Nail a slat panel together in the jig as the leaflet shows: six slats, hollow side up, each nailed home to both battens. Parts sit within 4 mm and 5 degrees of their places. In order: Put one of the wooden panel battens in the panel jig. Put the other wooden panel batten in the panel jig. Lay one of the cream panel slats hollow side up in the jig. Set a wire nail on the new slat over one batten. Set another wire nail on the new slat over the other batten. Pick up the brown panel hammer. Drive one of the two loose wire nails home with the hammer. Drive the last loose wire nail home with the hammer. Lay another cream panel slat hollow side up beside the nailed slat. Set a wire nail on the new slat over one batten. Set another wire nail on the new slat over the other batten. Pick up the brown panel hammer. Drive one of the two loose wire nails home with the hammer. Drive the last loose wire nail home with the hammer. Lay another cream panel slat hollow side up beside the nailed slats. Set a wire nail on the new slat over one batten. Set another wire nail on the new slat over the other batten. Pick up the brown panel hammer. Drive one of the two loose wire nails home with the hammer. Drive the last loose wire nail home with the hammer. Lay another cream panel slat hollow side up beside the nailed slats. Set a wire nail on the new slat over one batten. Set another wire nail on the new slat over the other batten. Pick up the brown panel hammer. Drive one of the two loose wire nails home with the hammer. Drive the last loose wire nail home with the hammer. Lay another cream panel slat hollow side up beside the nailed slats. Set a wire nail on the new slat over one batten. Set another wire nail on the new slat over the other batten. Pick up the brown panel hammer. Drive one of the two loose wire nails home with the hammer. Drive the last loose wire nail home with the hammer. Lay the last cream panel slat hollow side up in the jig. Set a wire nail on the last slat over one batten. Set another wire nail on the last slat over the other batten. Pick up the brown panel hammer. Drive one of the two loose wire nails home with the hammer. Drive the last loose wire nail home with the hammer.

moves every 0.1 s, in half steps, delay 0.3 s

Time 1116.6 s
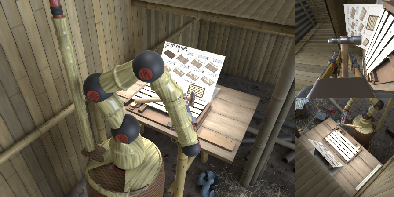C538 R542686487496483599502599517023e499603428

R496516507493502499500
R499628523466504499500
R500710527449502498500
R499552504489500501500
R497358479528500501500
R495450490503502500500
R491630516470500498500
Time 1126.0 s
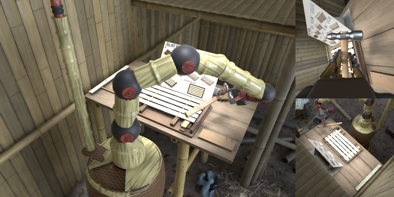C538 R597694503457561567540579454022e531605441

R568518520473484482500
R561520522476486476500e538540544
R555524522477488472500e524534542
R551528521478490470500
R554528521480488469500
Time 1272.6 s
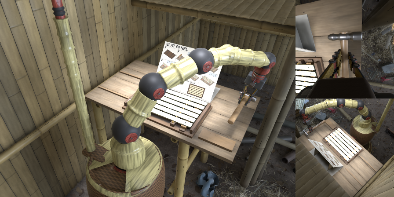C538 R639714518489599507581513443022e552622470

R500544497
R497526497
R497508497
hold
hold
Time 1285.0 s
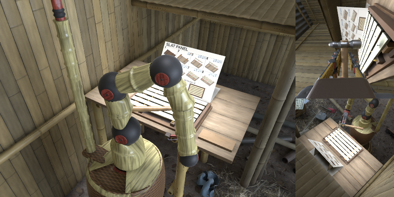C538 R539693479498488599502599512023e512603420

R496452489501500501500
R491626516467500498500
R498534506497500500500
R501356477533500502500
R498452490503500503500
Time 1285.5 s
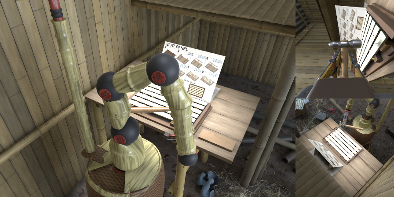C538 R538697480498493600503600507023e512602420

R490626518469500499500
R498536506497500500500
R501358477531500501500
R496450489503500500500
R488626516470500498500
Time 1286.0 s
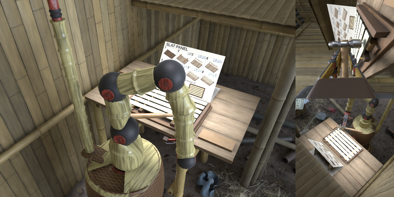C538 R537711482497498600503600502024e518608419

R499536504497500503500
R503358476531500504500
R498450490501500501500
R490626518469500496500
R498536506497500500500
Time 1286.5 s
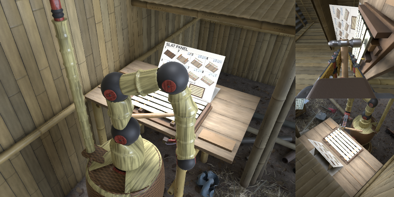C538 R539703481498492600502600508023e519609419

R500358476533500502500
R496452489503500503500
R491626516469500499500
R499534504496500502500
R503334473536500502500
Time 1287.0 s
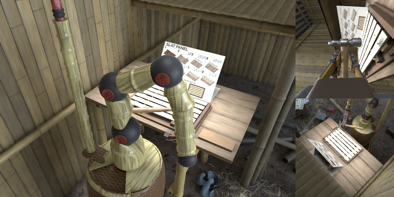C538 R538697480498490599502599510023e513603420

R495318469536498502500
R486416485
R498482496
hold
hold
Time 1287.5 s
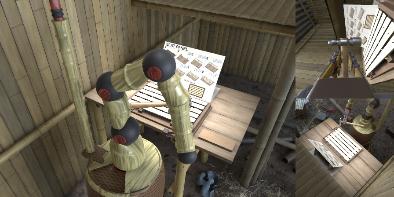C538 R536686478497483598502598517023e508599421

hold
hold
hold
hold
R495494503499500499500
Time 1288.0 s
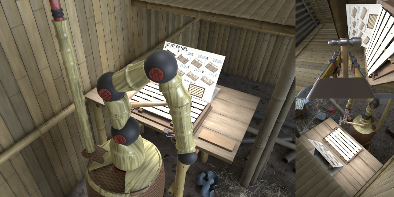C538 R537685478497481598502598520023e509599420

R492514509489500498500
R494626524462502498500
R498708530448502499500
R498550506489500501500
R499358477528500501500
R495452490501500501500
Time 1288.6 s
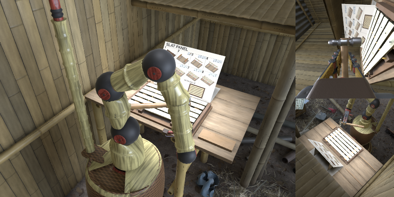C538 R536695481498493600503600507023e510601421

R490630518470500498500
R500540506499500502500
R502358480531500501500
R495450490503500500500
R488628516470498498500
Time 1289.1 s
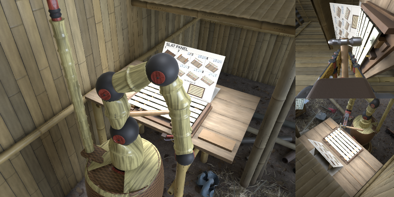C538 R535709482498503600504600497023e516605420

R498538506499498502500
R502358480530500502500
R495450490500502500500
R488628516469500496500
R499536504499500502500
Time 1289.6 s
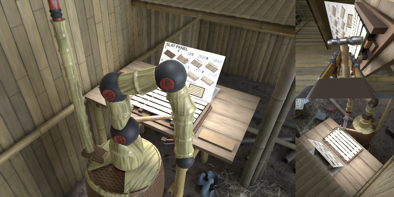C538 R536708482497498600503600502023e517607419

R503356479533500502500
R495450490501500501500
R488628516469498496500
R498536506497500500500
R502356480530500502500
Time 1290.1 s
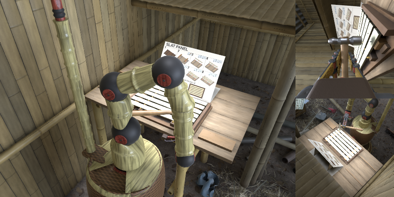C538 R537697480498493600502600507023e511601420

R495450490501500501500
R488626514470500498500
R499536504499500502500
R502356480531500501500
R495450490500500500500
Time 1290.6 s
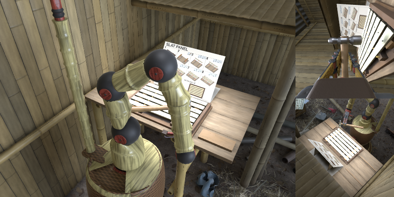C538 R535698481497497600503600503023e510600421

R487628515469500496500
R499536504499500502500
R503334476537500503500
R494316471534498501500
R484414488
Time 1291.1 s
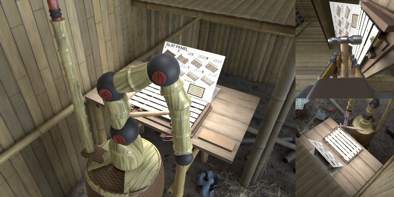C538 R534709482497502600504600498022e516606419

hold
R504494498
hold
hold
hold
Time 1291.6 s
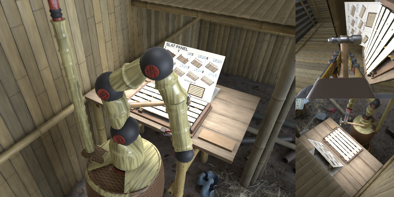C538 R534686479497484599503599516022e507597421

hold
hold
R500496503
R502518507493502499500
R503630521466502499500
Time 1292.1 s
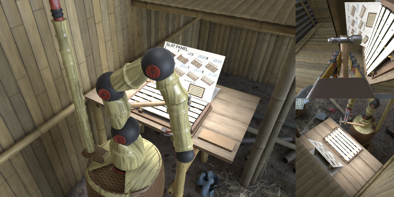C538 R534685479497484599502599517022e507597421

R502708528450502499500
R499550507489500501500
R496358480528500501500
R492452491501500499500
R490632515469500496500
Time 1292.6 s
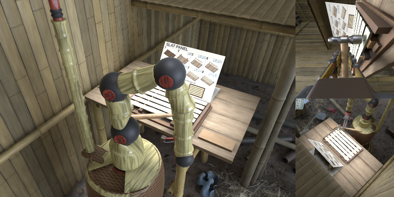C538 R535709483497502600503600499022e517606420

R500540506499500502500
R503358481533500502500
R497452492501500501500
R488628514467500498500
R499536504497500500500
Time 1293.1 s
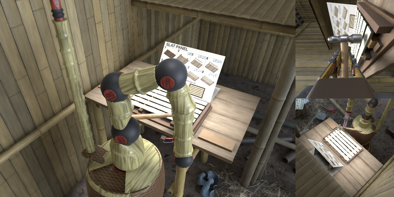C538 R535709483498499600503600501023e517607419

R502356480531500501500
R497450492503500500500
R488628516469500496500
R498538506497500500500
R501334477537500501500
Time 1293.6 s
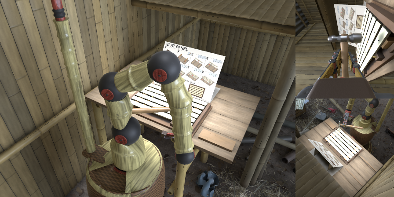C538 R535694481498493600502600507022e511600421

R495314472534498501500
R485414487
hold
hold
R500494497501500499500
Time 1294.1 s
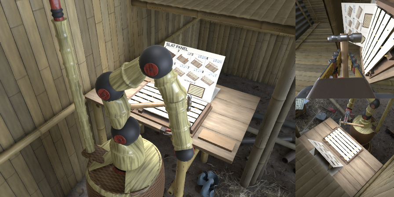C538 R534686480497487599502599513022e505596422

R496492499
hold
hold
hold
R500630518470500498500
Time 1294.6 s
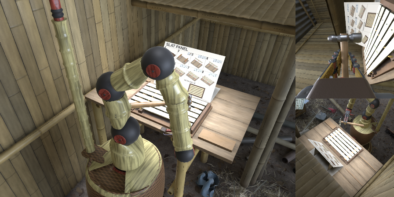C538 R534686480497485599502599516022e507597421

R500722530449500498500
R498564509487500502500
R496360480527500500500
R491452492501500499500
R490632518470500498500
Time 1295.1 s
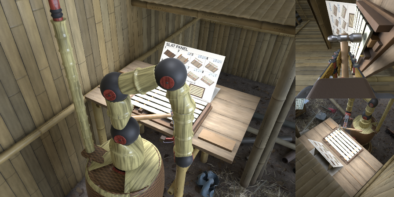C538 R534712484496501600503600499023e518606420

R503542505497500503500
R502360480531500501500
R495454490503500500500
R488632516470500498500
R498540506499500502500
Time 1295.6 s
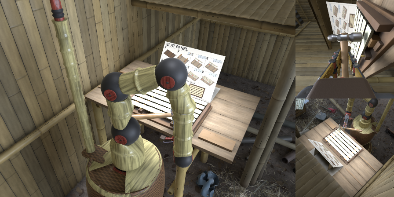C538 R535703482498497600502600503022e517606419

R502358480531500501500
R495452490500500500500
R488630516469498496500
R498540506497500500500
R502358480531500501500
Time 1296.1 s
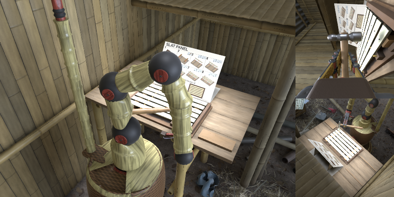C538 R534694481498493600502600507022e512600420

R495450490503500500500
R488630516469498496500
R498540506497500500500
R502358480531500501500
R495450490501500501500
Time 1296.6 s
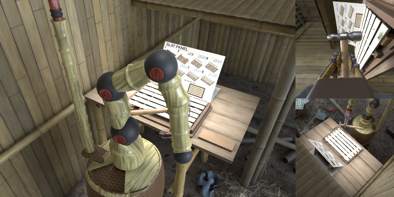C538 R533698481498497600503600503022e510599421

R488630516469500496500
R498540506497500500500
R502360480531500501500
R495452490501500499500
R488630516469500496500
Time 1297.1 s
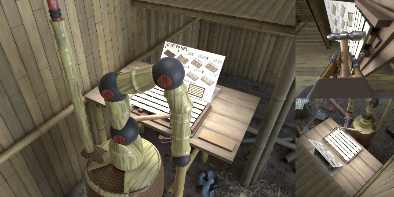C538 R532712484497502600503600498023e517606419

R498538506497500500500
R502358480531498501500
R496450489503498500500
R490628515469500496500
R498536506497500500500e521530497
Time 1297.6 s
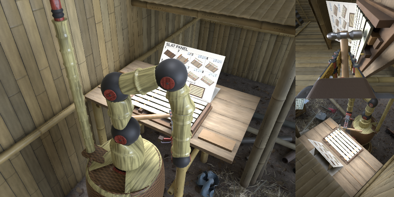C538 R533704483498497600502600503022e518607419

R501336477537500501500
R493316472534498501500
R485414487
hold
hold
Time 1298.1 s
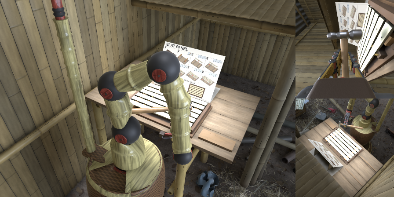C538 R533696481498492600502600508022e510600420

hold
hold
hold
hold
R500496500501500499500
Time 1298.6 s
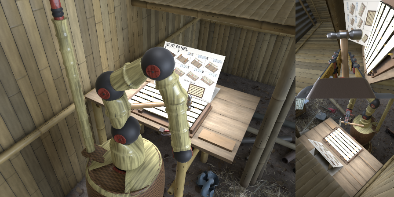C538 R532686480496484599502599516022e507597421

hold
R500496500500500497500
R512496505496498496500
R530500511488492495500
R555504519481486491500
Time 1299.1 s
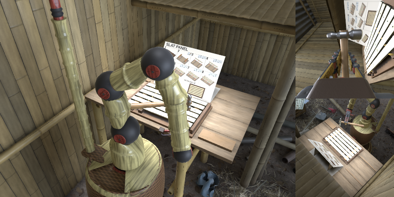C538 R532686480497484599502599516022e507597421

R572506524474484487500
R581504526469482486500
R582504525469482486500
R584504526472482486500
R584506526472482486500
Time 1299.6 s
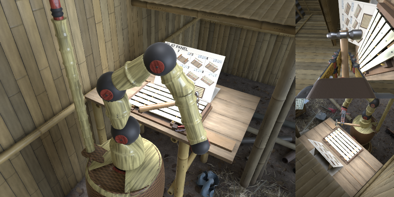C538 R543688484487497599507600503022e509595425

R584506526469484486500
R584504526469484486500
R584504526471482485500
R585504527471482485500
R585504527471482485500
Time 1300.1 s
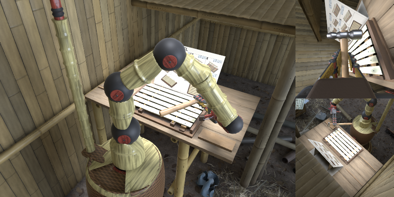C538 R568691492469529590520595476022e517594431

R584504526471482485500
R584504526471482485500
R584504526472482486500
R582506527474482485500
R581512526472482483500
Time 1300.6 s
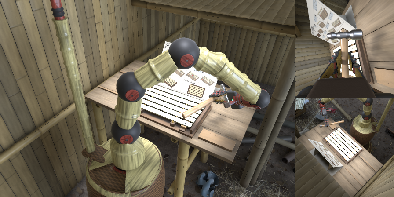C538 R590693500458557571537582456022e530597439

R577516525472484483500
R571518525473484482500
R565522523476486476500
R560524523478488470500
R554526521480490469500
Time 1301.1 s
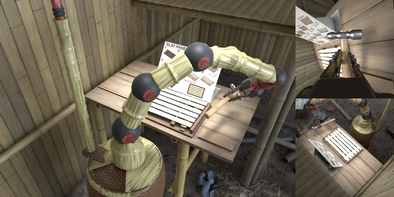C538 R612698507456578546554563444022e545607450

R554528521478490467500
R554534521477488469500
R552536522478488470500
R552536522478488470500
R551534521480488469500
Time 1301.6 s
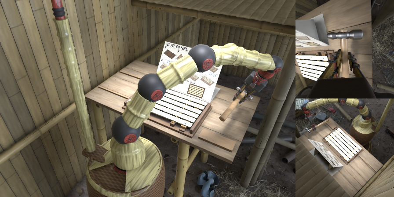C538 R628706513474594523573535441022e550614461

R544542517480490472500
R536552513484492475500
R522560506492494485500
R507560501
R498546496500500497500
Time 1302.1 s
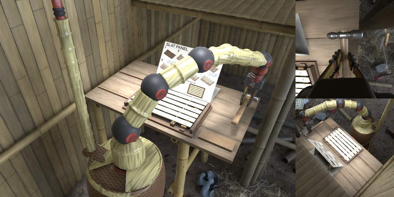C538 R642718519496600502583505445022e553621471

R496526496
R496506499
hold
hold
R499500499501500501520
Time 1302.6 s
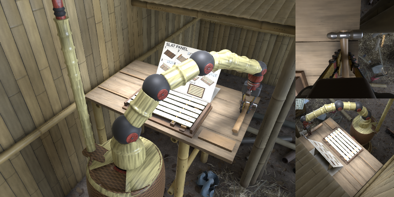C538 R644731520500600500584500446022e555627475

hold
R499500499500500500500
hold
hold
hold
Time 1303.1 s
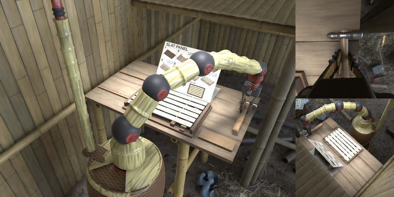C538 R644731520500600500584500446024e555627475

hold
hold
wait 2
R494484498
R496468502
R505446512500502500500
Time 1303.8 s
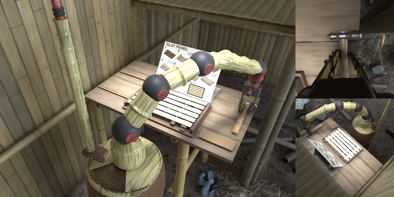C538 R644731520500600500584500446041e555627475

R514438523500504500500
R516450527
R514470523500502500500
R505486512500502500500
hold
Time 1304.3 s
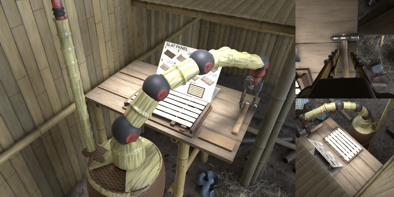C538 R645724522500600500584500445042e555626475

R496494499
hold
hold
hold
hold
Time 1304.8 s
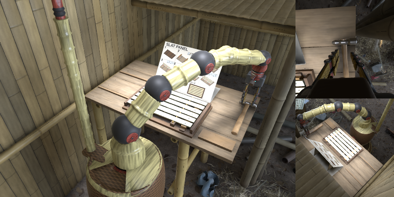C538 R648718526500600500583500444042e556628477

hold
hold
hold
R497494500
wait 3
R501512501500498500500
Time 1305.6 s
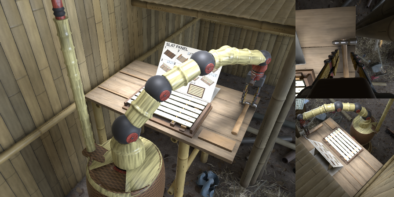C538 R648718526500600500583500444042e556628477

R503528503500496500500
R503540503
R500538500
R497534500
R496528499
R496516499
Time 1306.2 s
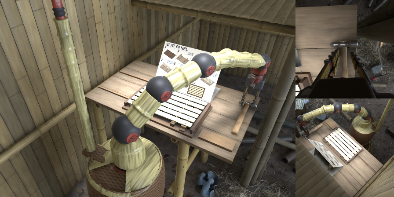C538 R649724527499600500584500445042e558632478

hold
hold
R499494499500500500460
R499496499500500500460
R497496500500500500460
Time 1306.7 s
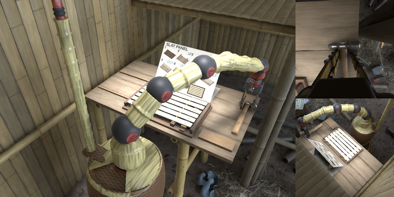C538 R649731527500600500584500445042e559634479

hold
hold
R497496497500500500460
hold
R499496499
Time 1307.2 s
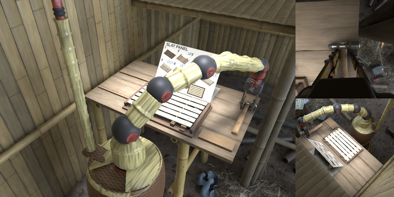C538 R649730527499600500584500445037e559634479

hold
hold
hold
hold
R499474499
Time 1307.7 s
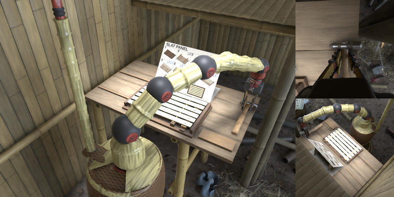C538 R649730527499600500584501446024e559634479

R496450499
R487422494504502501500
R471408485507504507500
R456416474514506518500
R443436468520510526500
R438452464523512528500
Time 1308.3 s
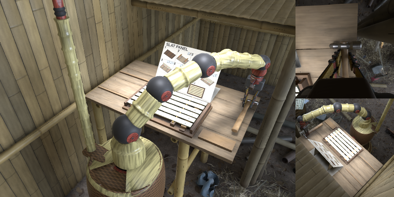C538 R648723526499600501584502445024e557630477

R434452463525512530500
R431452463523510531500
R431454463523510531500
R430456468523510531500
R426458472523510531500
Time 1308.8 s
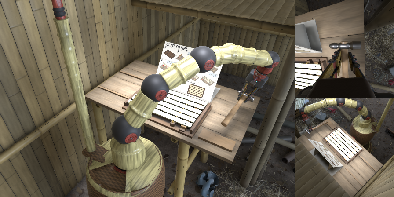C538 R634708518480596519576528441024e553617466

R419460480523508528500
R411462486523508528500
R400466495524504527500
R390470504526502525500
R385474513524502524500
